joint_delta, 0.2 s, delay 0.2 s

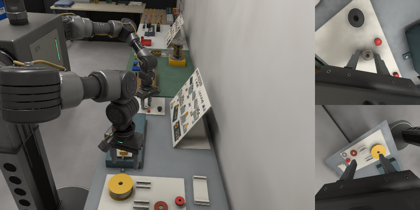R joints 112 41 -119 113 -71 10 -96, 485 -301 1113, 0 0 -100, -97 24 0, 66. L joints 79 49 -118 91 -54 -8 92, 472 402 876, 0 0 -100, -64 -77 0, 44. Torso joints 882. Camera 613 -855 1705, -5 84 -54, 100 8 4

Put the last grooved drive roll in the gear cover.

L499500500500500499500492
